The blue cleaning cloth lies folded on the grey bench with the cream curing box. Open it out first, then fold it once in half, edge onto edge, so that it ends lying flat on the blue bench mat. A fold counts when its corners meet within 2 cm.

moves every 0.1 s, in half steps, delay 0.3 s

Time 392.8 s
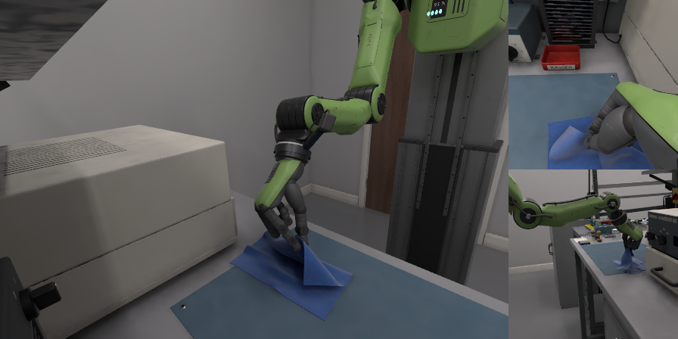C519 R510566341536589472410525465000t514538625i517551626m506545565r490542557e565521420

R499500496514468507500
R501500496514468507500
R499498496512466508500
R499498496510466508500
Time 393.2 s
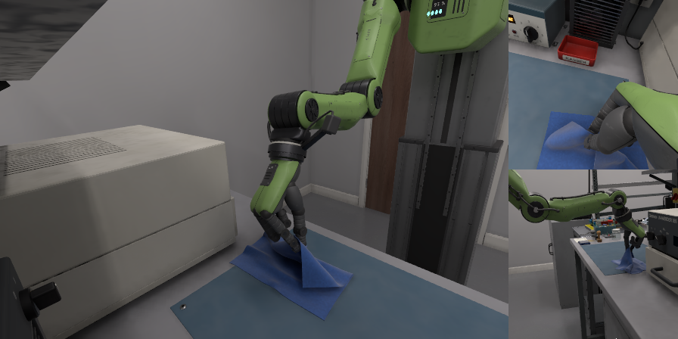C519 R510566341536593491419526448000t514538625i517551626m506545565r490542557e560517416

R501500496510466508500
R501500496510466508500
R502500498508466508500
R501500496506466509500
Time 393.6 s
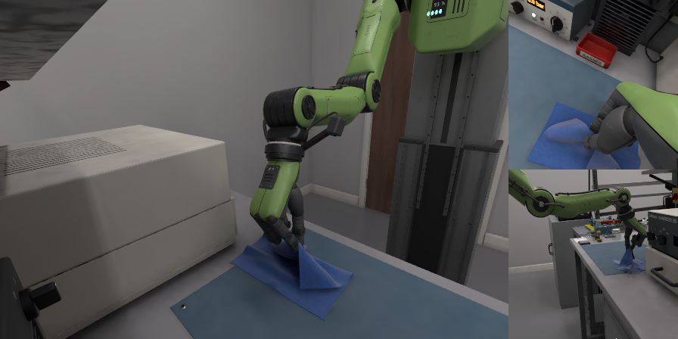C519 R510566341531595506431527433000t514538625i517551626m506545565r490542557e557513412

R503500497506466509500
R502500498506468509500
R502500498506468509500
R502500498504466509500
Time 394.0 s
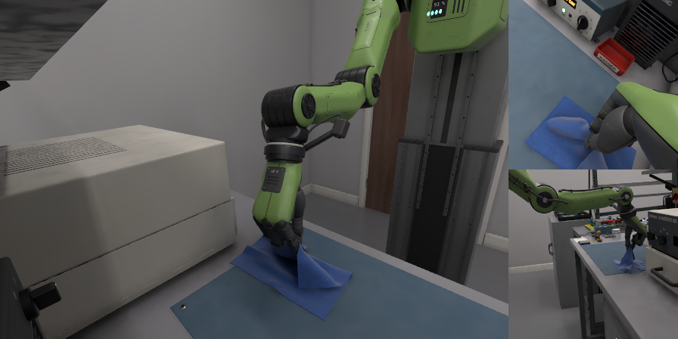C519 R509566341523596517445527421000t514538625i517551626m506545565r490542557e556509409

R502500498505466511500
R502500500503466512500
R502500500503466512500
R502500500502470510500
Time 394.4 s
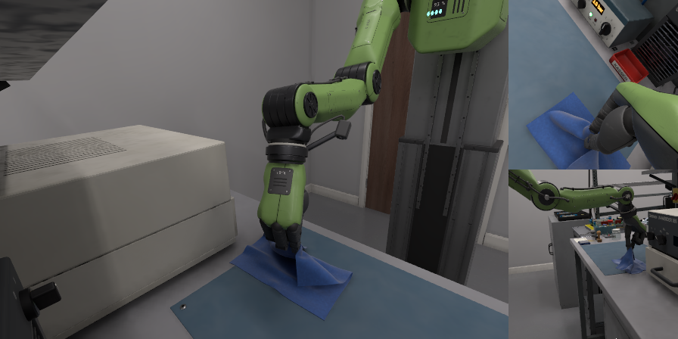C519 R509566341510596526466528410000t514538625i517551626m506545565r490542557e555508408

R502500498501480506500
hold
hold
hold
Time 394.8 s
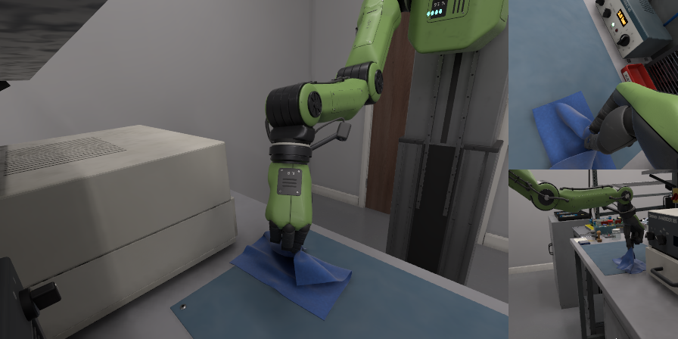C519 R509566341496596528485528405000t513539625i517551626m506545565r490542557e556508407

hold
R500500500500502500500
R500500500499514496500
R498500498500526490500
R497500497499532488500
R497500497499532488500
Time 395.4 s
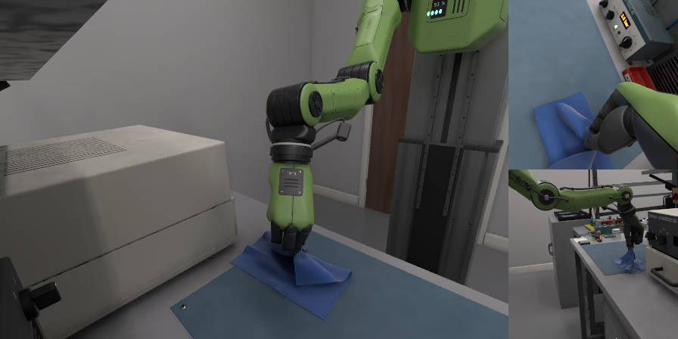C519 R509566340496596528486528405000t513539625i517551626m506545565r490542557e556507407

R500500498497532488500
R498500498498534490500
R498500498496534491500
R497500497496534491500
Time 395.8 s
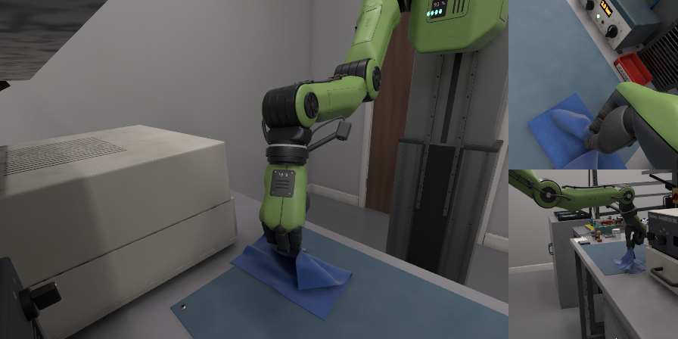C519 R509566340508596528469529409000t514539625i517551626m506545565r490542557e554506406

R499500496496532491500
R500502498496532491500
R500502498494532491500
R499504496494534491500
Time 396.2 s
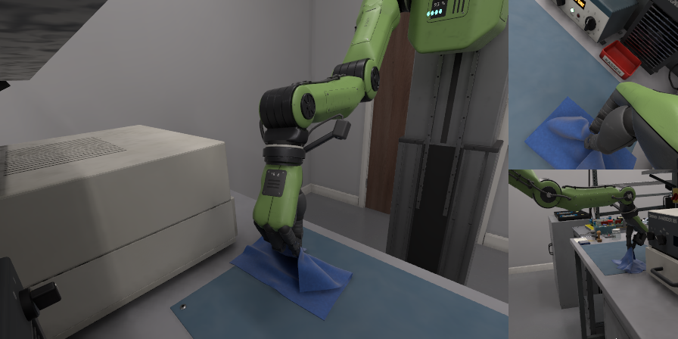C519 R509566339523595520449530419000t514538625i517551626m506545565r490542557e554506407

R499508494494534491500
R496514493494532491500
R495518489494532491500
R495516489494530491500
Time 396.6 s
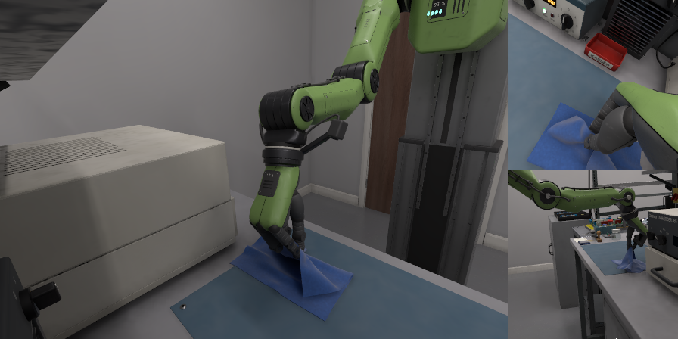C519 R509567338532594512435530430000t514538625i517551626m506545565r490542557e554507408

R498510492497520495500
hold
hold
hold
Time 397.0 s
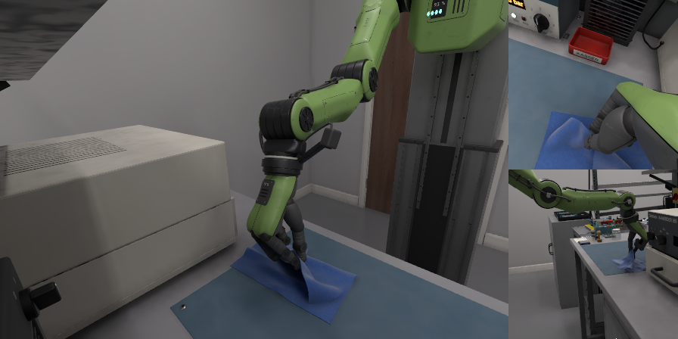C519 R509570336539592500423533445000t514538625i517551626m506545565r490542557e553506407

R503494505496510499500
R505490511491520498500
R508486517487526497500
R507484515485526497500
R507486515485526497500i501491497
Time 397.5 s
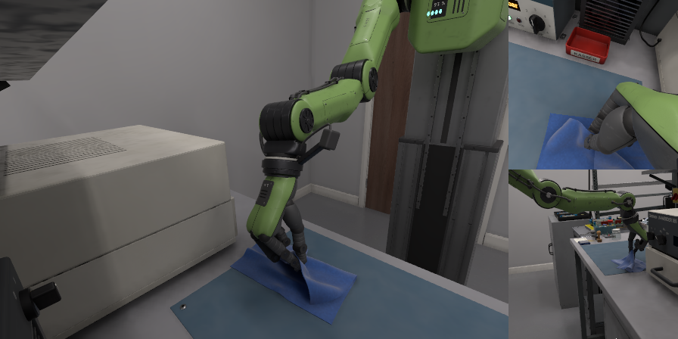C519 R509570335541591496421533449000t514538625i517551626m506545565r490542557e554507408

R507486515485524497500
R507486515485524497500
R507486513485522497500
R504492507489514498500
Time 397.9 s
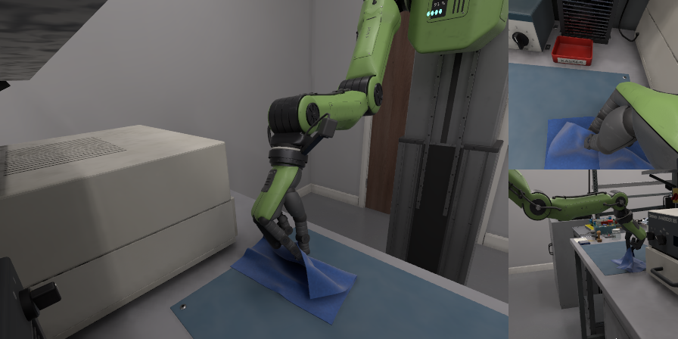C519 R510567338540589479413530461000t514538625i517551625m506545565r490542557e560516414

hold
hold
R500500500500500500500
hold
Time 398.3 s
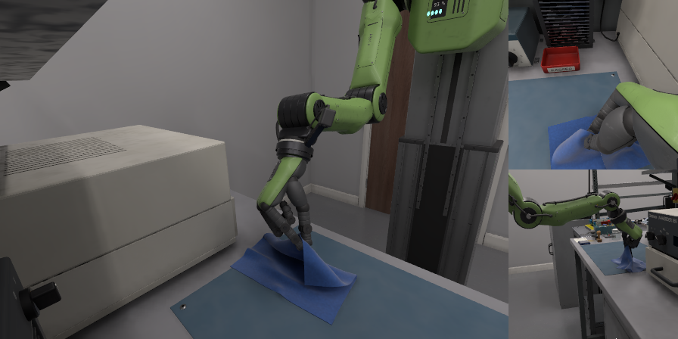C519 R512564340537586465408528472000t514538625i517551625m506545565r490542557e565521419

R502498502500498502500
R507492505503490505500
R512486510504480509500
R517484513505476513500
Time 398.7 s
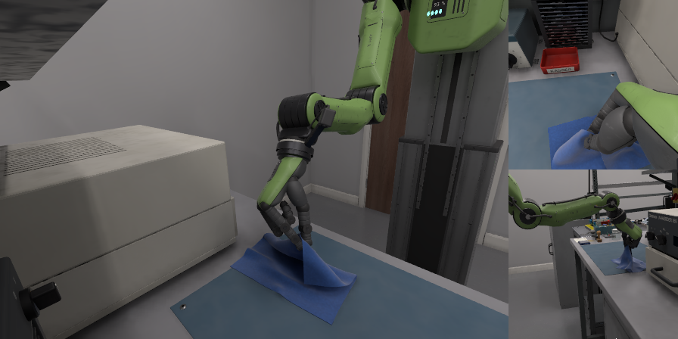C519 R511564340537586465408528472000t514538625i517551625m506545565r490542557e566521420

R518484515505474513500
R517484513507474513500
R514486509508474510500
R512492508510472510500
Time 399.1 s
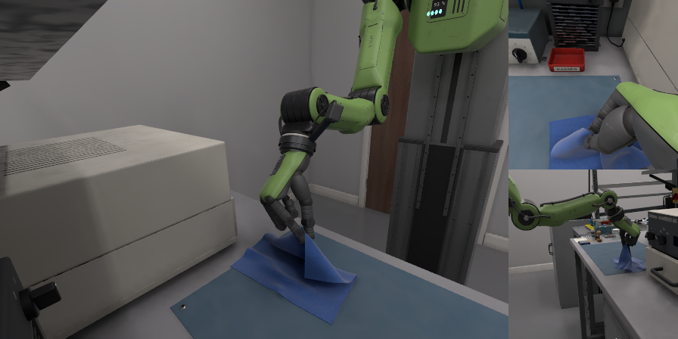C519 R513562341536588470410524464000t514538625i517551626m506545565r490542557e568522420

R510492506512470508500
R509494504512470508500
R509494502512470508500
R507496503512470508500
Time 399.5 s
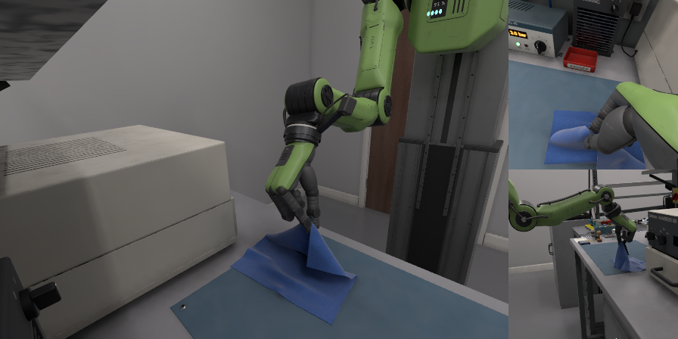C519 R516559345532593482417519447000t514538625i517551626m506545565r490542557e569523421

R507496503512470508500
R509496504511468506500
R509496502511468506500
R507496503510468506500
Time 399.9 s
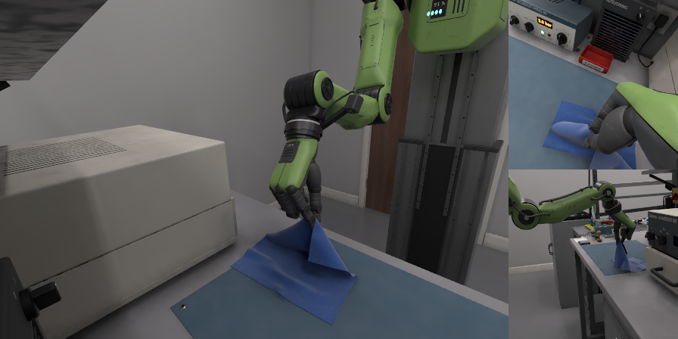C519 R518558346529596497429519432000t514538625i517551626m506545565r490542557e568521418

R507498503510468506500
R509498504508468507500
R509498502508468507500
R509498504508468507500
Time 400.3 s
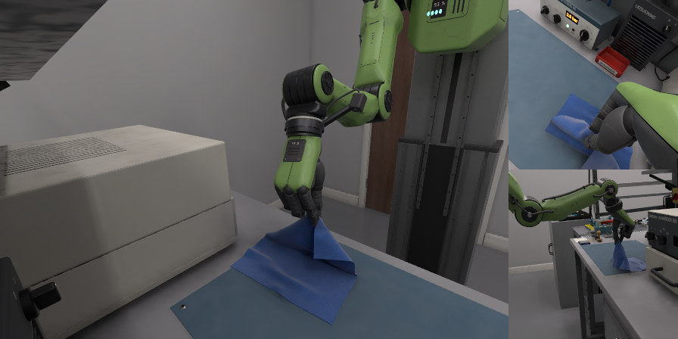C519 R519558347523597511445522420000t513538625i517551626m506545565r490542557e567519416

R507496505508468507500
R507498505506468507500
R507498505506472507500
R505500503503482503500
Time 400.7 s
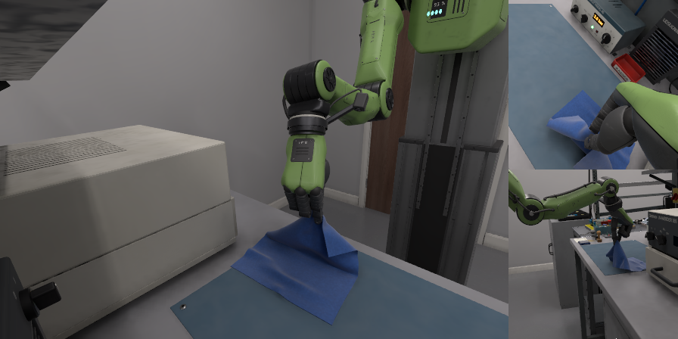C519 R520557349515597521463525411000t513539625i517551626m506545565r490542557e567518414

hold
hold
hold
hold
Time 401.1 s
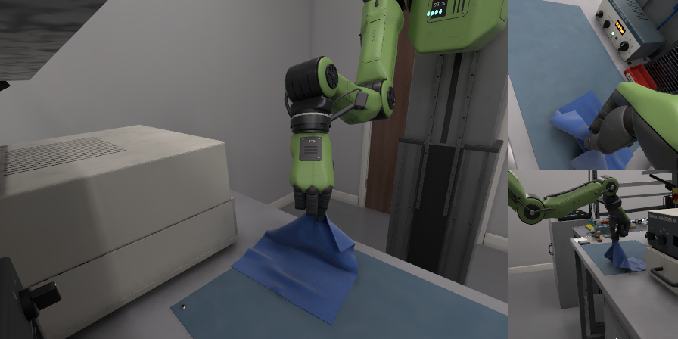C519 R521557350506596526479527406000t513539625i517551626m506545565r490542557e567518414

hold
R505502505504490499500
R511504512510478500500
R514506515512472499500
R514506515512472497500
R514506515512472497500
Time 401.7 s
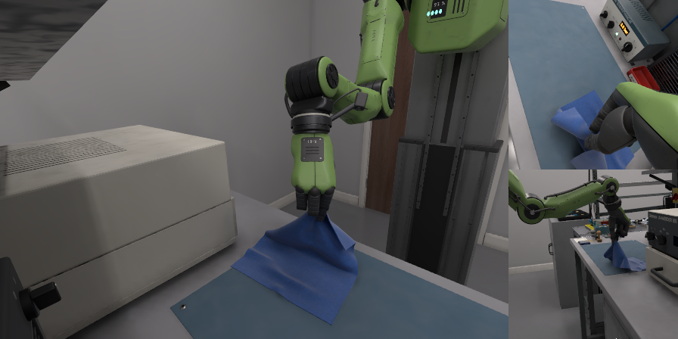C519 R521557350506596527482528406000t513539625i517551626m506545565r490542557e567518413

R514506515511472495500
R514506515511472495500
R511506514509472496500
R508504510505482497500
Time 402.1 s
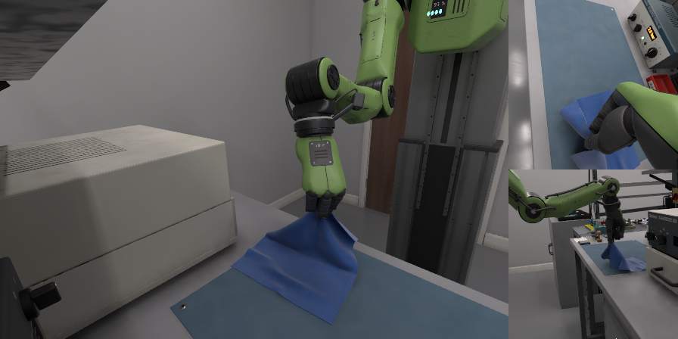C519 R524559354500593537503537407000t513539625i517551626m506545565r490542557e567517413

hold
hold
R500500500500500500500
hold
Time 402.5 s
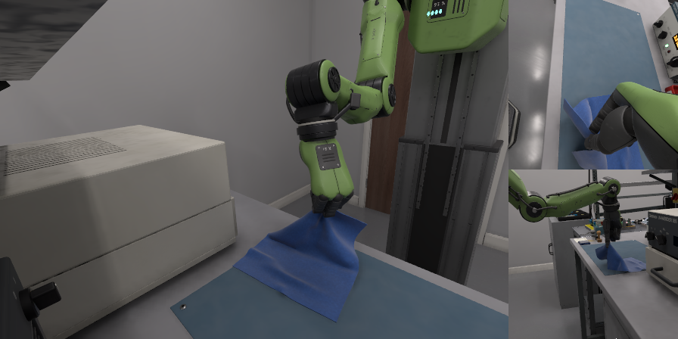C519 R526559357496591541518542411000t513539625i517551626m506545565r490542557e566516412

hold
hold
hold
hold
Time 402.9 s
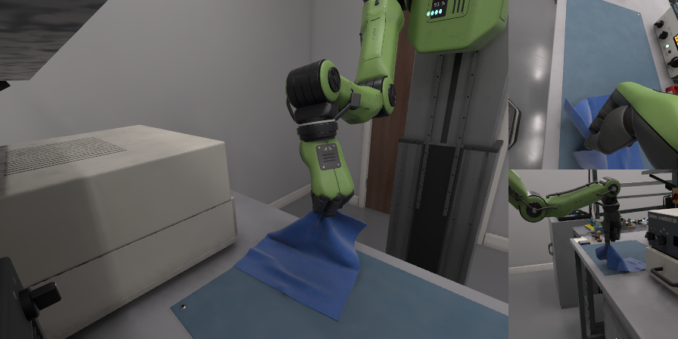C519 R526560357496591542518542411000t513539625i517551626m506545565r490542557e566516412

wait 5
R488496482493502506500
R476494466486502511500
R472496457481504515500
R472502459481504515500
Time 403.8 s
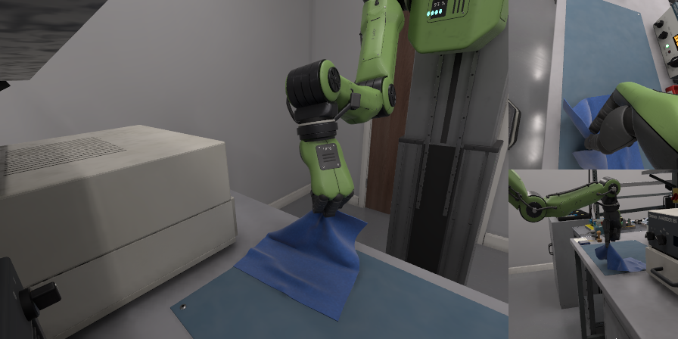C519 R526559357496591541518542411000t513539625i517551626m506545565r490542557e566516412

R473508463481504515500
R476514466483504514500
R479522472485504514500
R480526474484504512500
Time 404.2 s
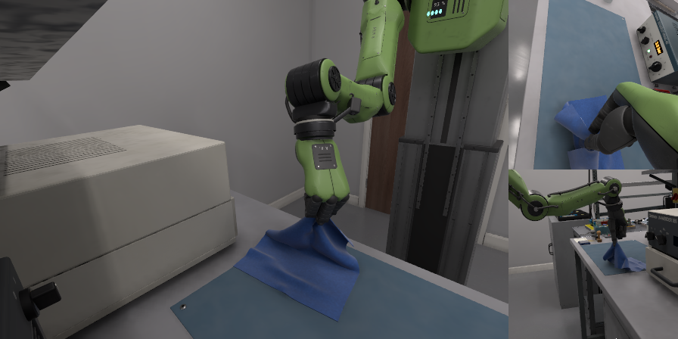C519 R521559349488594531513533406000t513539625i517551626m506545565r490542557e566515411

R480528476485504514500
R482526475486504511500
R490516484492502508500
hold
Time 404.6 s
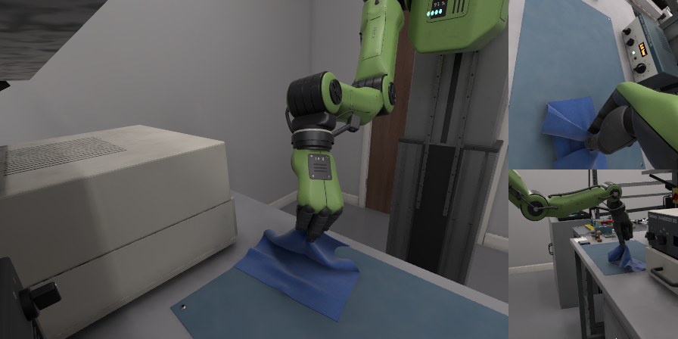C519 R516563342480596521507523403000t513539625i517551626m506545565r490542557e566515411

hold
hold
hold
R500500500
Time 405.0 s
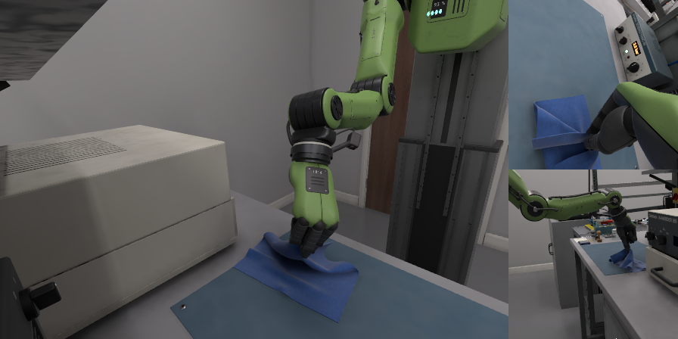C519 R513567339475596516504517402000t513539625i517551626m506545565r490542557e566516411

hold
R500502500500502500500
R495506495503510493500
R492510492507520484500
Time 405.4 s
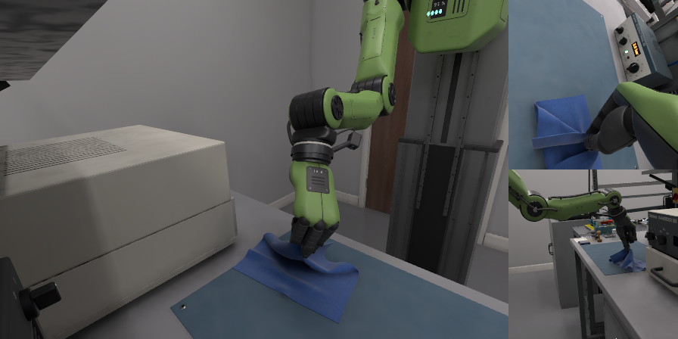C519 R513567339475596515504517402000t513539625i517551626m506545565r490542557e566516411

R487510487508526480500
R489512488506528482500
R492510490504530483500
R494510493505530485500
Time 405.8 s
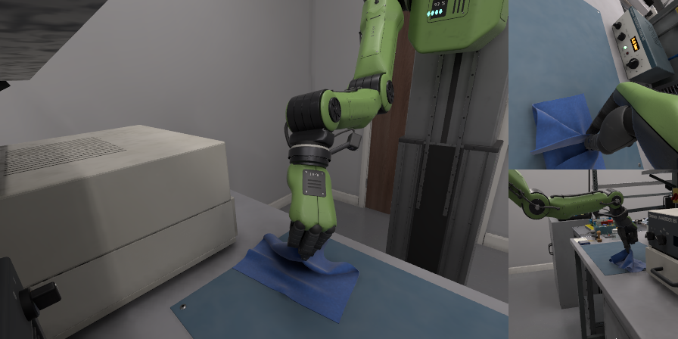C519 R513567338479596517501518402000t513539625i517551626m506545565r490542557e563513410

R492508493503530485500
R493510495503530487500
R493508495501530487500
R495508495501530487500
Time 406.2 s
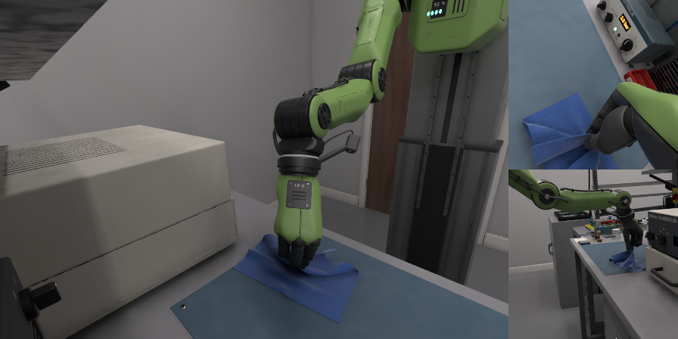C519 R511570336498597525481524405000t513539625i517551626m506545565r490542557e556506405

R497508495502530489500
R495506497500530490500
R495508497500532490500
R495508497500530492500
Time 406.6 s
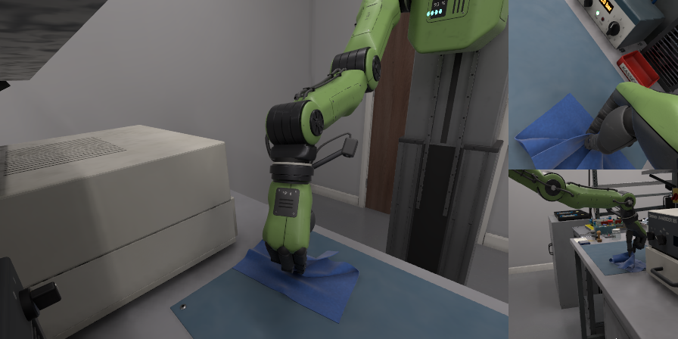C519 R511572335513596526464529411000t513539625i517551626m506545565r490542557e552500402

R496504499501518496500
R498502500500508498500
hold
R500500502500500500500
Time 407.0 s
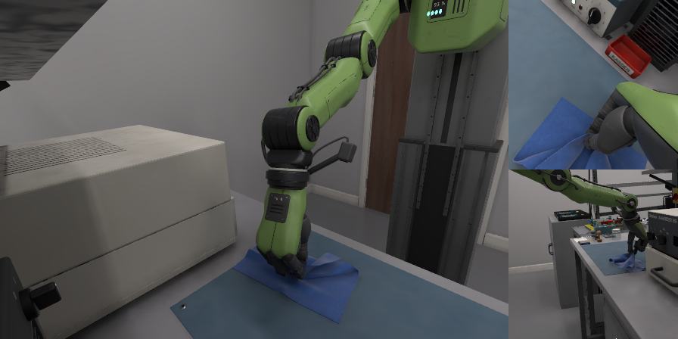C519 R510574334525594522448532421000t513539625i517551626m506545565r490542557e547492399

R500498500
hold
hold
hold
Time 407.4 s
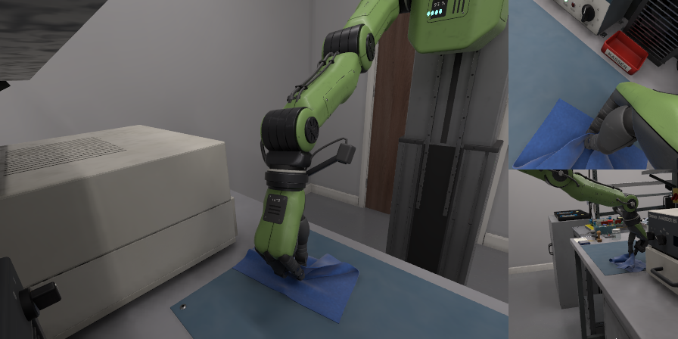C519 R510574334526594521445533423000t513539625i517551626m506545565r490542557e546490399

hold
hold
hold
hold
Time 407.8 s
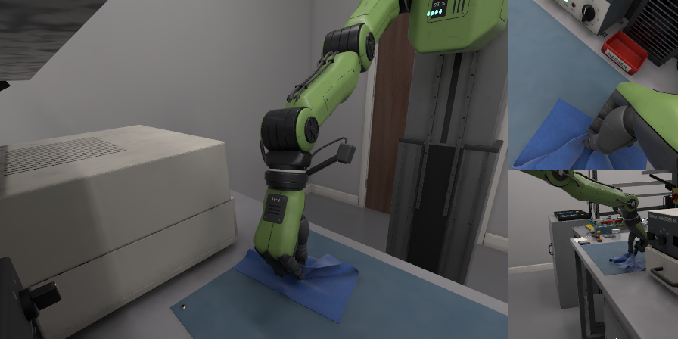C519 R510574334526594521445533423000t513539625i517551626m506545565r490542557e546490399

hold
hold
hold
hold
hold
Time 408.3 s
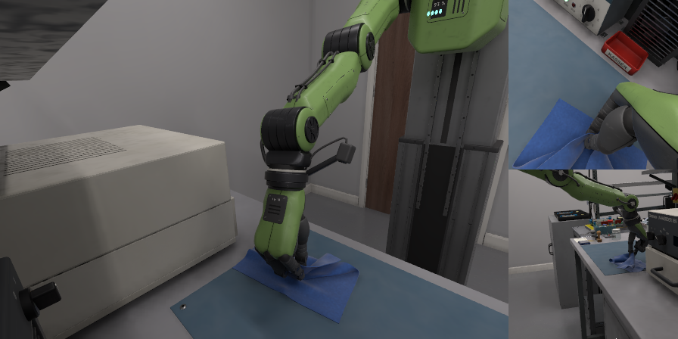C519 R510574334526594521445533423000t513539625i517551626m506545565r490542557e546490399

hold
R498500502499512496500
R498498502496524493500
R499498504494530491500
R499500504494530491500
R499498504494530493500
R498498502492530493500
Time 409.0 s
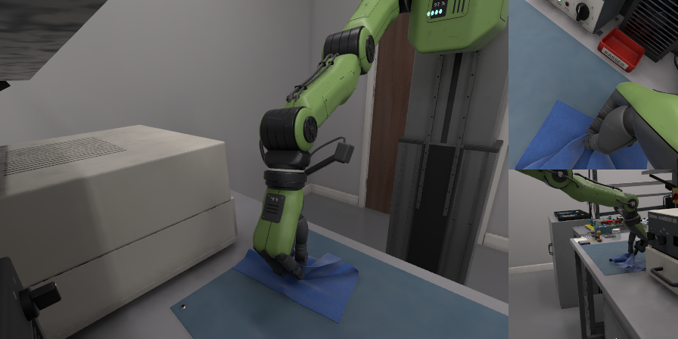C519 R510574334529594519442533426000t513539625i517551626m506545565r490542557e547493400

R501500504492530493500
R498500502492530493500
R501500504492528493500
R501498504490528494500
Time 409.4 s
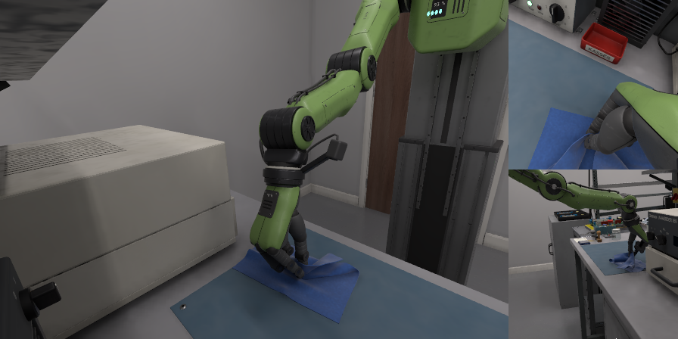C519 R510573335538592506428534439000t513539625i517551626m506545565r490542557e551501404

R501498504490530494500
R499498504489530494500
R501500504489528494500
R501500506487528495500
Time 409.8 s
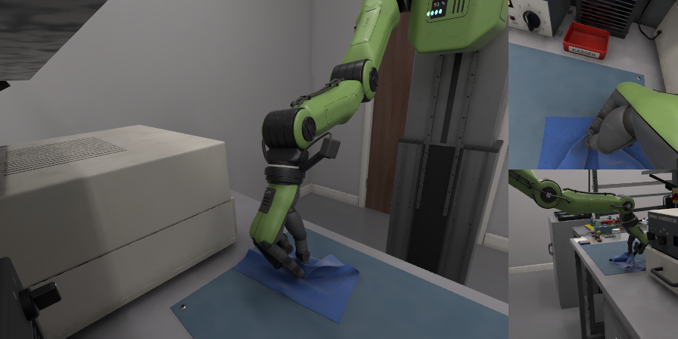C519 R510573335542590492418534453000t513539625i517551626m506545565r490542557e554507408

R501498504487526495500
R501500504487524497500
R500500502491516498500
hold
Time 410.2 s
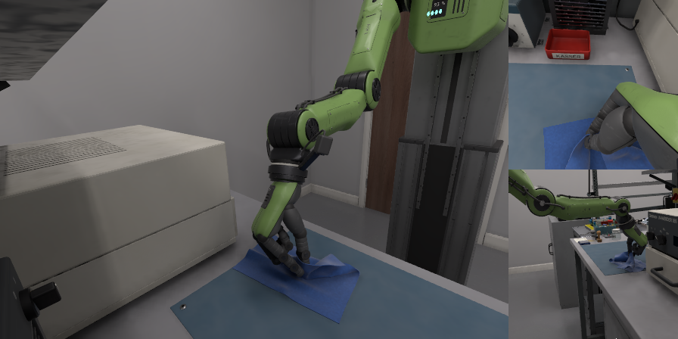C519 R510572335543587476412534468000t513539625i517551626m506545565r490542557e558513412

hold
hold
hold
hold
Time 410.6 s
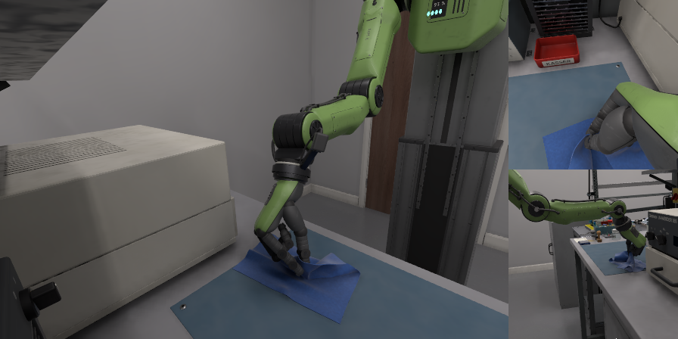C519 R510572335541585466409534477000t513539625i517551626m506545565r490542557e560516415

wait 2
R500498502499508496500
R502496502498516490500
R503494503497520488500
R503492503497520488500
R503494505497522488500
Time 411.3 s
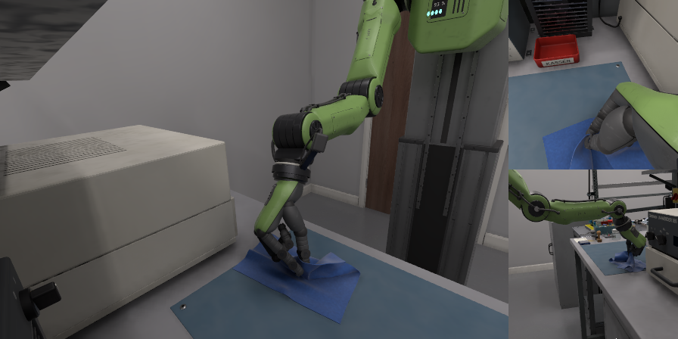C519 R510572335541585466409535477000t513539625i517551626m506545565r490542557e560516415

R503496503497520488500
R500498502498512492500
hold
R500500500500500500500
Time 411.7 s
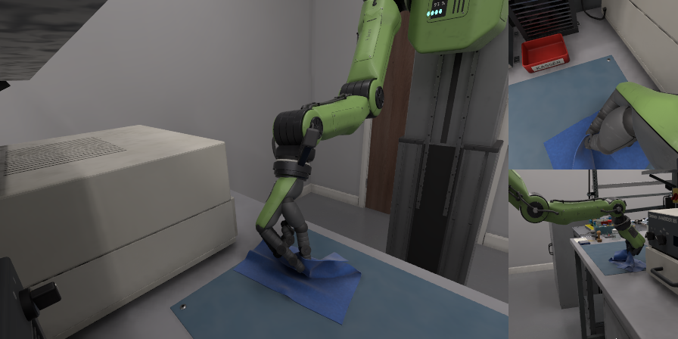C519 R511571336542580457410543491000t513539625i517551626m506545565r490542557e561517415

hold
hold
R499502496503490503500
R499506494506480507500
R498506490508476508500
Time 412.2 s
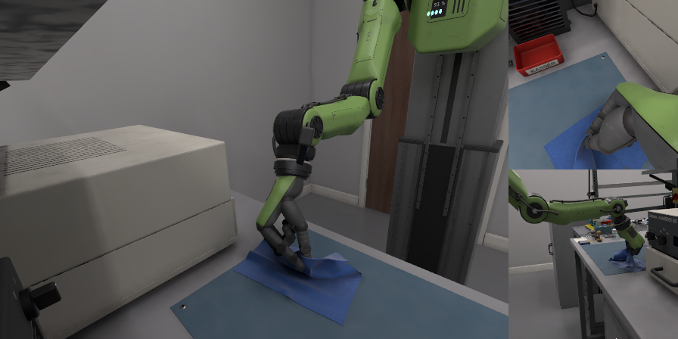C519 R511570336542578455411545495000t513539625i517551626m506545565r490542557e561517416

R498508490508474508500
R498508492507474511500
R498508492505474511500
R498508492505474511500
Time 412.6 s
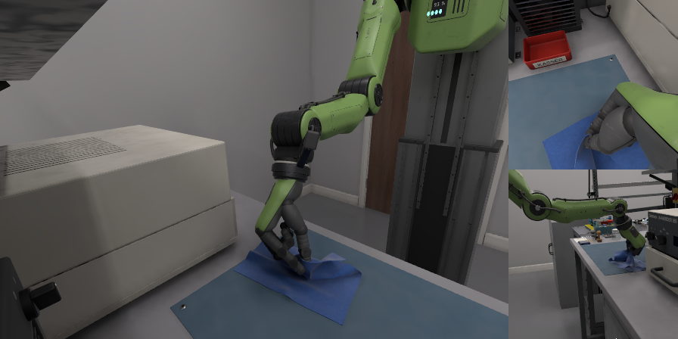C519 R511572335544582463410542486000t513539625i517551626m506545565r490542557e560515414

R498506490505476511500
R498508492505476511500
R498506492505474511500
R498506492505474511500
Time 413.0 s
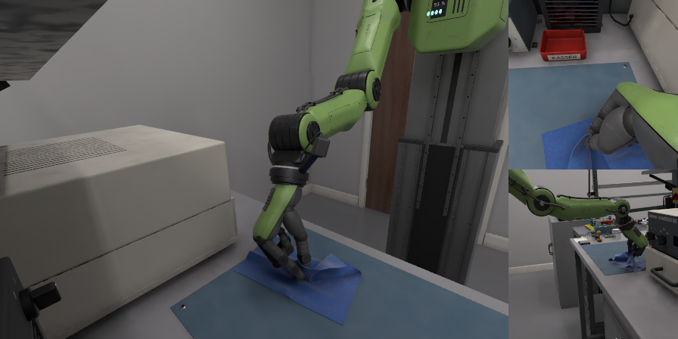C519 R510574334543587475411536470000t513539625i517551626m506545565r490542557e557512411

R498506492503476512500
R499506496502484508500
hold
R500500500
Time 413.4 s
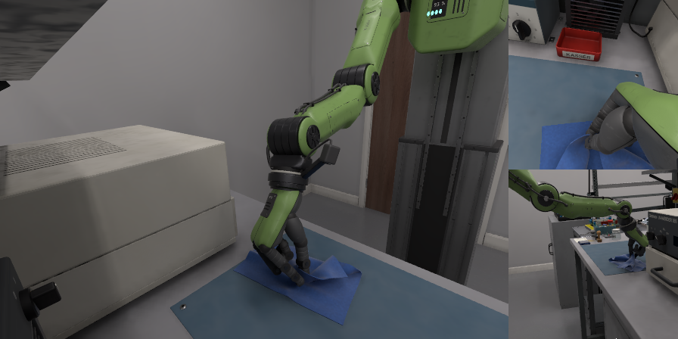C519 R510575332540590485416530456000t513539625i517551626m506545565r490542557e555508409

hold
hold
Rt503508498i501494498r500500501
Rt503498499i500505500m500499504r500499504
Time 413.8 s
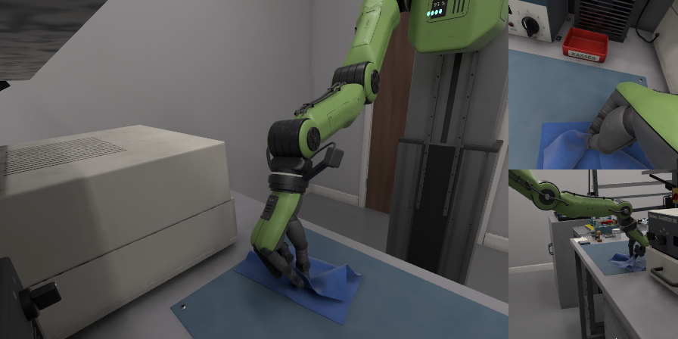C519 R510576332538592488417528452000t513539625i517551626m506545565r490542557e554507408

R498498498t502488499i498519501m500498508r500498507
R495498497t502485499i498519500m500499508r500498507
R495498495m500500502
R495498497t500494500i500504499m500501502
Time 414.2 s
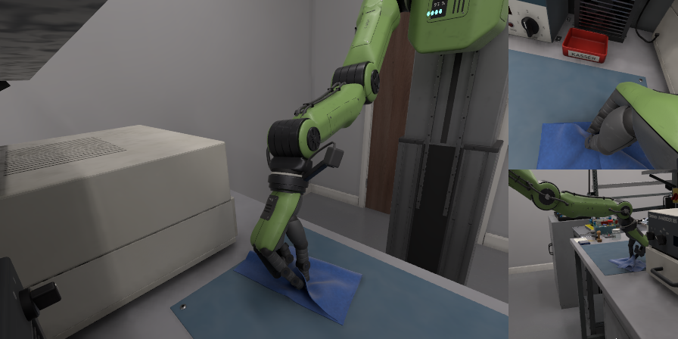C519 R510576332538592487417528452000t514538624i517554626m506544567r490542560e554507408

R495498497
R495498497500500500500
R495498497
R496498499
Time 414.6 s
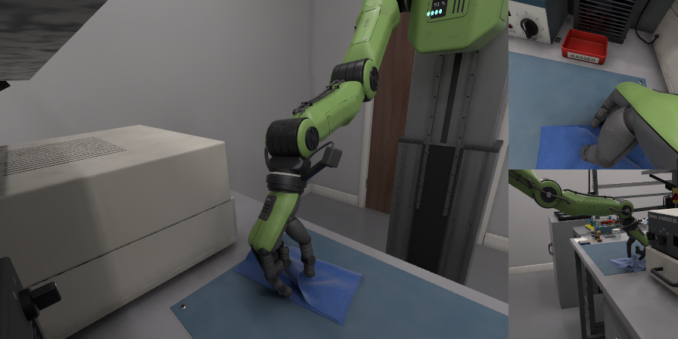C519 R509575331538592488417528452017t515525624i515570626m506543572r490540566e553506407

R496498499500500500500
hold
hold
R502498500502498500500
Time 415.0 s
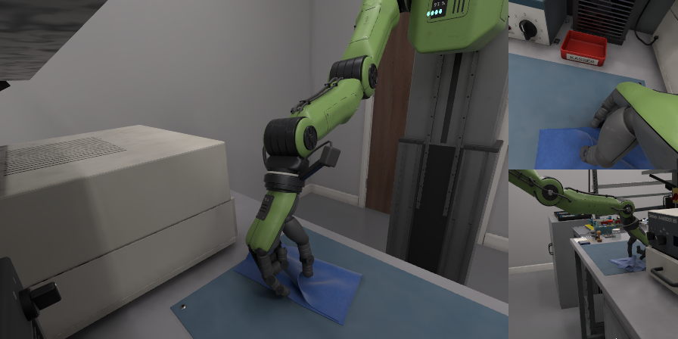C519 R508575331538592488417528452018t515524624i515570625m506544574r490540566e552504406

R502484500508488500500t500503500i500497500
R502470500515476501500t501507499i501493499m500500497r500501498
R504466499517468502500t500501500i500498500m499500500r500500501
R506474501517466502500i500501500m500500501r500500501
